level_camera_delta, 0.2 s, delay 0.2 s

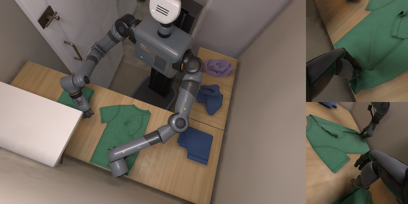R -315 1009 295, -1 100 0, 44 0 -90, 40, tips 17 18 124, 26 75 124, 6 75 125, -15 76 121. L -98 1054 -17, 41 90 -13, 86 -43 -28, 0, tips 16 -40 124, 24 -53 126, 6 -49 125, -13 -47 121. Base. Camera 1887, 8 94 33, 100 -8 0

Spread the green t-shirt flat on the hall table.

R500500500500500500499t500499500i500499500m500500500r500500500 L493497504500522500501t505464481i498524488m500510494r500500500 B500500500
